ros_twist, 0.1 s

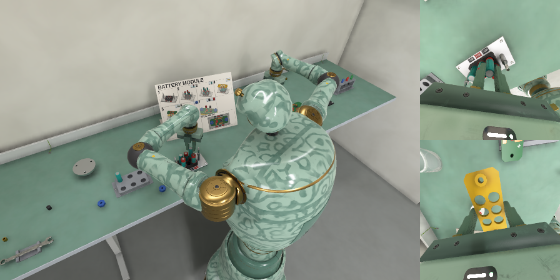R 419 -578 147, 0 0 -100, -100 4 0, 58. L 450 15 96, 0 0 -100, -86 -51 0, 20. Base. Camera -180 536 966, 49 -51 -71, -70 -71 2

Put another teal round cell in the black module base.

right_twist: {linear: {x: 0.000, y: 0.000, z: 0.000}, angular: {x: 0.00, y: 0.00, z: 0.00}}
right_gripper: {position: 0.047}
left_twist: {linear: {x: 0.002, y: 0.002, z: -0.020}, angular: {x: 0.00, y: 0.00, z: 0.00}}
left_gripper: {position: 0.000}
cmd_vel: {linear: {x: 0.000, y: 0.000}, angular: {z: 0.00}}
